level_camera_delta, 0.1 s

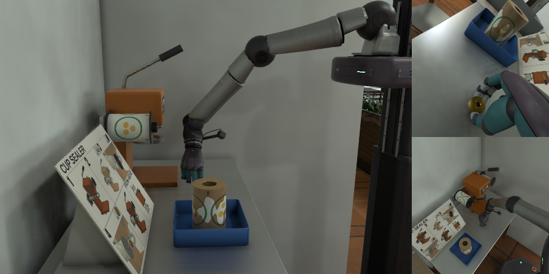R -28 457 1214, 0 100 0, 2 0 -100, 23, tips 15 30 124, 24 68 125, 6 66 124, -10 40 61, -21 40 56. Base. Camera 476, 0 22 97, 100 0 0

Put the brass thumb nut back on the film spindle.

R500490500501499501485t503527489i497483495m499487495r500500498l500500498 B500500500
